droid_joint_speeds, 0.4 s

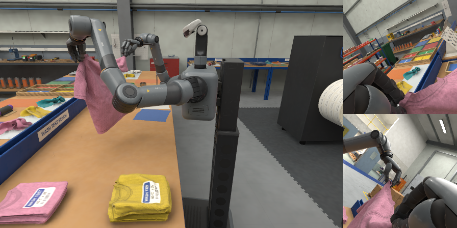R joints 47 43 14 121 94 -84 0, 502 -138 498, 27 55 -79, 35 71 61, 0, tips 19 47 121, 24 55 125, 6 50 122, -14 43 56. L joints 69 60 -17 97 91 -79 18, 617 156 501, 12 -37 -92, -78 53 -32, 0, tips 16 -47 121, 24 -57 125, 6 -51 123, -13 -49 121. Torso joints 650. Base. Camera 29 1125 606, 14 -93 -35, -99 -15 1

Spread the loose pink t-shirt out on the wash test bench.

[-0.15, 0.07, 0.05, 0.05, -0.04, -0.07, -0.02, 1.00, 0.000, 0.000, 0.000, 0.000, 0.000, 0.000, 0.000, 0.000, 0.000, 0.000, 0.000, 0.000, 0.03, -0.17, -0.16, 0.02, -0.35, 0.31, 0.05, 1.00, 0.000, 0.000, 0.000, 0.000, 0.000, 0.000, 0.000, 0.000, 0.000, 0.000, 0.000, 0.000, 0.000, 0.000, 0.000, 0.000]
